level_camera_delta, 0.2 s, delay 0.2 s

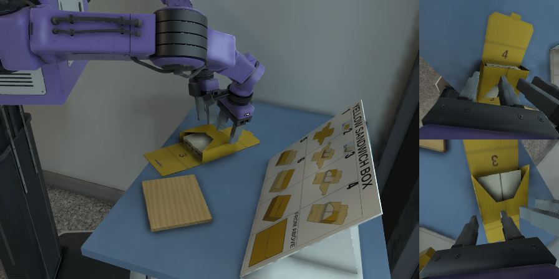R 79 520 875, -13 97 19, -56 -23 80, 50. L 19 521 962, 14 97 -19, 56 -23 -79, 44. Base. Camera 592, 3 53 85, 100 -5 0

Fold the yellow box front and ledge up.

R499499498499498499500 L501499500501502501500 B500500500
